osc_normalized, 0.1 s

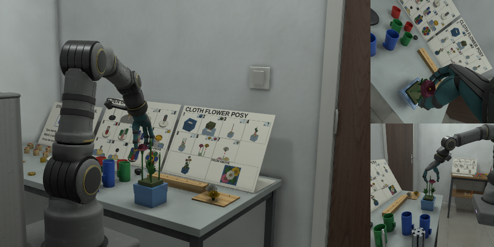R 459 165 193, -16 -9 -98, 97 16 -17, 49, tips 13 8 105, 18 70 106, 3 70 106. Base. Camera -529 -756 491, 79 59 -16, 61 -80 2

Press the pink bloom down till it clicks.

[-0.001, -0.001, 0.026, 0.029, -0.058, 0.000, -0.21, 0.000, 0.000, 0.000, 0.000, 0.000, 0.000, 0.000, 0.000, 0.000, 0.000, 0.000, 0.000]
